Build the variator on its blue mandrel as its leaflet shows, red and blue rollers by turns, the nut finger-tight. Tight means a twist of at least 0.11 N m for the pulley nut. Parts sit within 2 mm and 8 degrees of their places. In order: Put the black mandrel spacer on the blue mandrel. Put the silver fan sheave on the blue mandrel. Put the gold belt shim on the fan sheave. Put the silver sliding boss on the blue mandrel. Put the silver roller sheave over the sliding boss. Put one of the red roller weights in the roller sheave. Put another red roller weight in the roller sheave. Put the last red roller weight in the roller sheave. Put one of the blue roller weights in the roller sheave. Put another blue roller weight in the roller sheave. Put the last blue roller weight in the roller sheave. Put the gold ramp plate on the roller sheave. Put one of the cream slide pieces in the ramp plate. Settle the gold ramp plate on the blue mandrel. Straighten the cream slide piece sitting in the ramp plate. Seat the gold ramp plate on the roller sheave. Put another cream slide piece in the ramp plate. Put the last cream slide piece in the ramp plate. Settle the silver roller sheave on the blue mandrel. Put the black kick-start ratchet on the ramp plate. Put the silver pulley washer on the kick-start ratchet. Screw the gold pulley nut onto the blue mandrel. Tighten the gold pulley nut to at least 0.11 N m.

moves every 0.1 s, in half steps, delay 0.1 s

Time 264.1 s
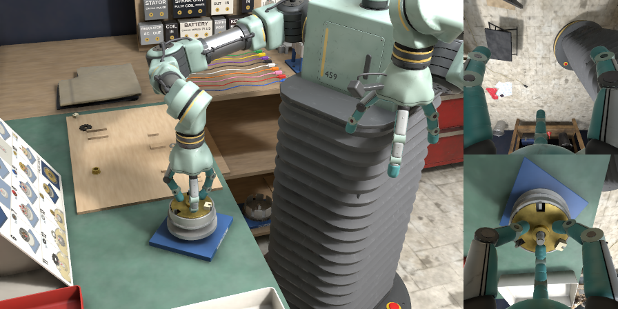C533 R479680485500600500595500467039t500473647i524514646m476514646e461628553 L569617445500600500427500568142t500582647i571459647m429459647e637576439

hold
hold
R501502504
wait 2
R501498504i501500501
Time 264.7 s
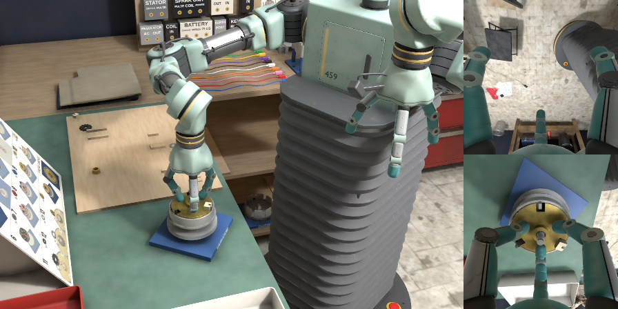C533 R479680485500600500594500467039t500473647i524514646m476514646e461628553 L569617445500600500427500568142t500582647i571459647m429459647e637576439

R501492504
R501476504
R499462502
R501450502
R501450502i499500499e500478494
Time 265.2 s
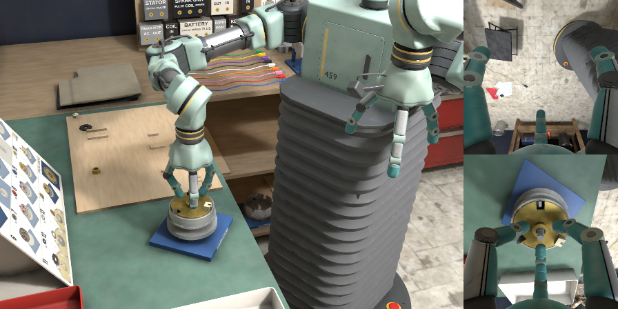C533 R479676485500600500594500466039t500473647i525514647m476514646e461625553 L569617445500600500427500568142t500582647i571459647m429459647e637576439

R501458502
R501472504
hold
R501492502
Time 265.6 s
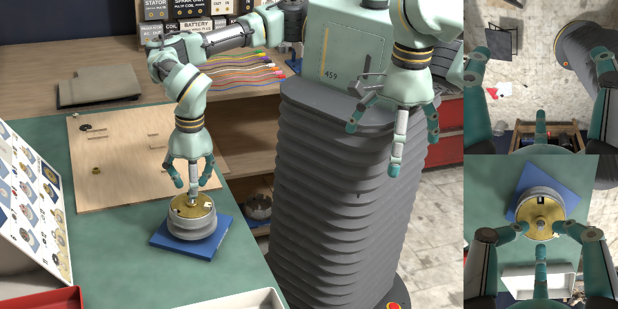C533 R479670485500600500594500467039t500473647i523514646m476514646e461622552 L569617445500600500427500568142t500582647i571459647m429459647e637576439

hold
hold
hold
R502498501499488498500
R506498500499472496500t500504500i497498500m503498500
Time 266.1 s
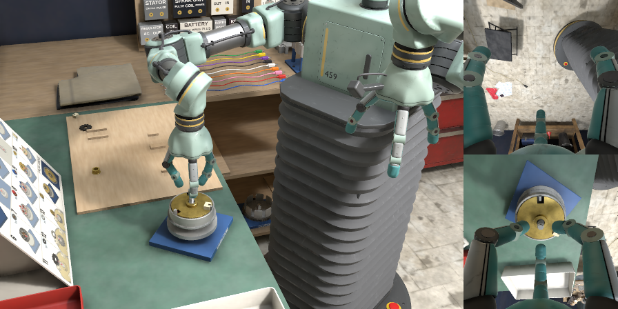C533 R479670485500600500595500468039t500473647i523514646m476514646e461622552 L569617445500600500427500568142t500582647i571459647m429459647e637576439

R514498498495442491500t500505500m504498500
R521498494491414488500i496498500m504498500
R525498493486392485500t500503499i497498499m504498499
R527498493484382486500t500501500i499499500m501499500
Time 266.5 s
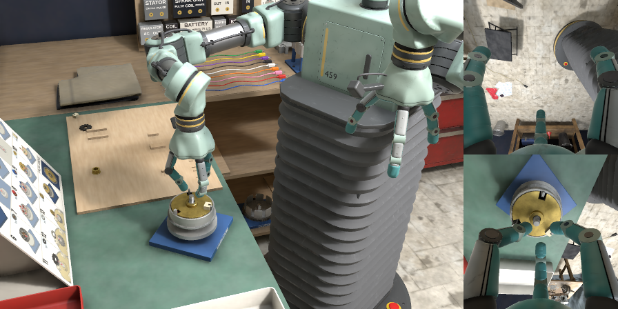C533 R482670484507600498599494510030t500477646i520512646m480512646e461621553 L569617445500600500427500568142t500582647i571459647m429459647e637576439

R525504493482392486500
R521510494483412490500
R514518496488444493500
R508522500493470498500
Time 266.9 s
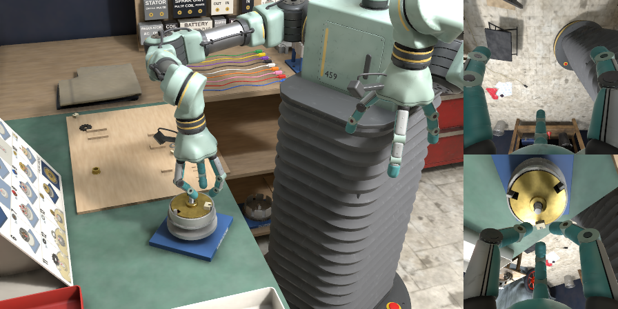C533 R486672482515599494579491561029t500478647i520511646m480511646e460621554 L569617445500600500427500568142t500582647i571459647m429459647e637576439

R503518503498488499500
hold
hold
hold
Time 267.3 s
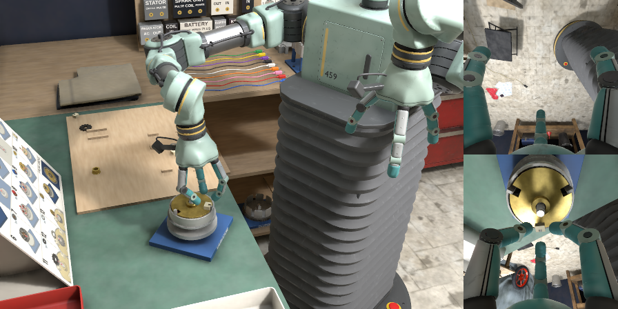C533 R486674482516598494575491565029t500478647i520511646m480511646e460623554 L569617445500600500427500568142t500582647i571459647m429459647e637576439

hold
R504500501498500494500
R508502500494500487500
R512508497491500475500
R515514496487500468500
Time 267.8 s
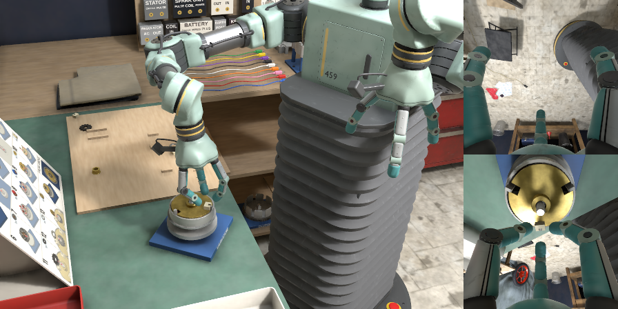C533 R487675482523597492575488565029t500478647i520511646m480511646e460625555 L569617445500600500427500568142t500582647i571459647m429459647e637576439

R514518498490500472500
R511518501493500481500
R505512503
R502508501
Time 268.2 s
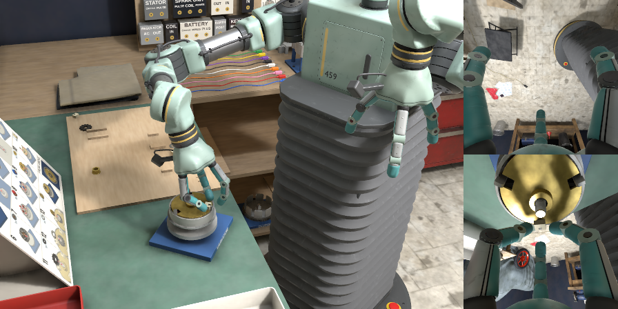C533 R490678481535593488573481566029t500478647i520511646m480511646e460632558 L569617445500600500427500568142t500582647i571459647m429459647e637576439

hold
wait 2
Rt500501500i499500500m501500500
Rt500504498i495497498m505497498
Rt500503500i498499500m503499500
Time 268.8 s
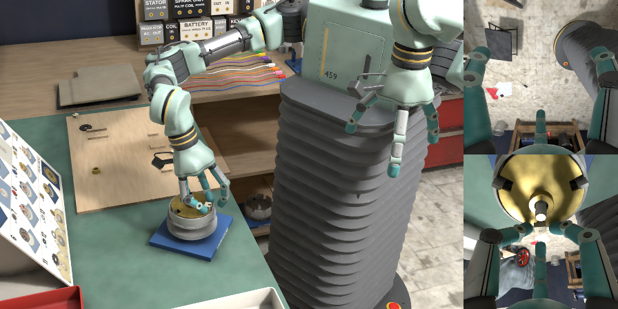C533 R490679481535593488573481566028t500478646i520511646m481511646e460632558 L569617445500600500427500568142t500582647i571459647m429459647e637576439

Rt500502499i498499499m502499499
Rt500503499i496498498m504498498
Rt500499500i501500500m500500501
Rt500502499i497498499m503498499
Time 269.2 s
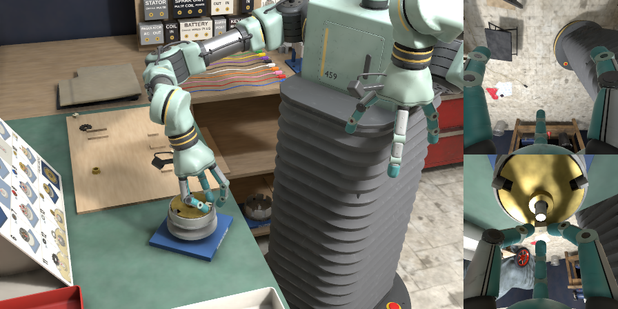C533 R490679481535593488573481566020t500482645i516509645m485509645e460632558 L569617445500600500427500568142t500582647i571459647m429459647e637576439

Rt500503499i497498499m503498499
R501498504
R502498506
R502498508t500502500
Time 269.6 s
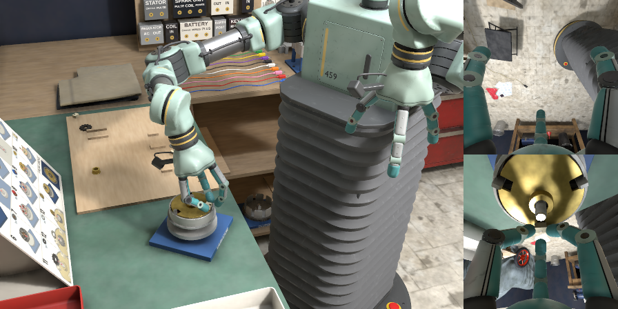C533 R490679481535593488573481566017t500483645i515509645m487507644e460632558 L569617445500600500427500568142t500582647i571459647m429459647e637576439

Rt500501500i499498500
R501498502i500499500m499501501
R499498496
R498498494t500501500i499498500
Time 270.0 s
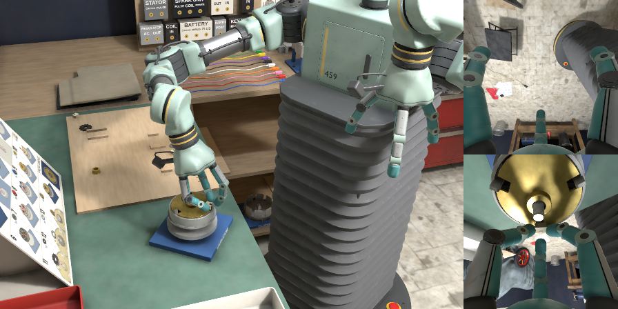C533 R490679481535593488573481566017t500483645i515509645m487507644e460632558 L569617445500600500427500568142t500582647i571459647m429459647e637576439

hold
R500496500
R501496504t500501500i497498499m501499500
R502494506i499499499
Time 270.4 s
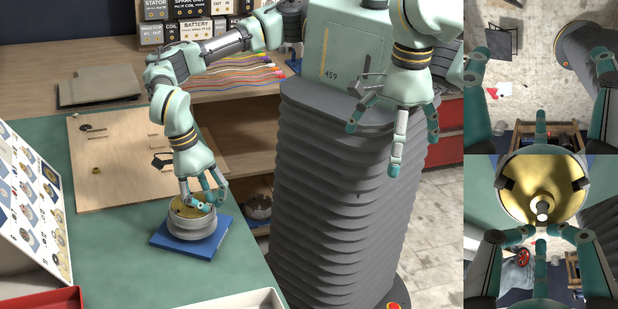C533 R490679480535593488573481566017t500483646i515509646m487508645e460632557 L569617445500600500427500568142t500582647i571459647m429459647e637576439

R502492506t500500499i501500500m500500499
R499490504501500502500t500499500i501501500m499501500
R497488505502500506500
R493484506504500515500
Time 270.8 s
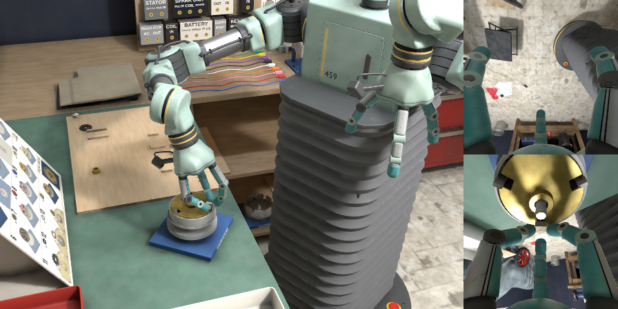C533 R489678481535593488573482566018t500482646i516510646m487508644e460631558 L569617445500600500427500568142t500582647i571459647m429459647e637576439

R489480507509500527500t500499500m498501501
R486478508510500530500t500498500i501500500m497502501
R488480507509500527500t500498501i501500501
R491486506507500517500m497501501
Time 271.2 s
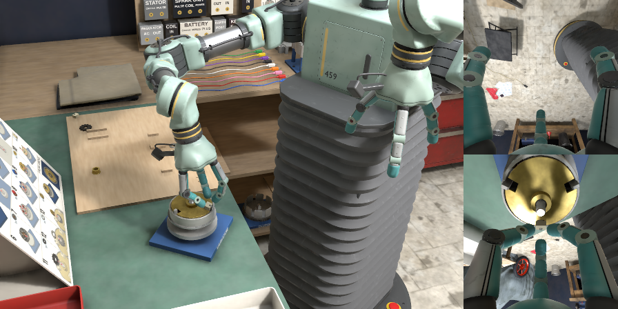C533 R487675482522597492575489565021t500481646i516510646m485509645e460624555 L569617445500600500427500568142t500582647i571459647m429459647e637575439

Ri501500501m498501501
hold
hold
hold
